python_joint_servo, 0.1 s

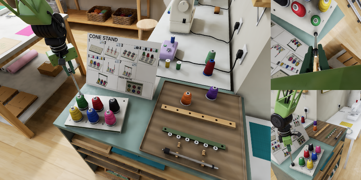R joints -21 47 103 1 29 140, 811 295 190, 0 1 -100, -87 49 0, 14. Torso joints 855. Camera 435 -260 683, 60 34 -73, 44 -90 -6
arm.servo_j([-0.373, 0.826, 1.800, 0.011, 0.513, 2.442])
arm.gripper.move(0.014)
torso.move(0.855)

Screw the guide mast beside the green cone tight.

arm.servo_j([-0.374, 0.826, 1.801, 0.010, 0.511, 2.608])
arm.gripper.move(0.000)
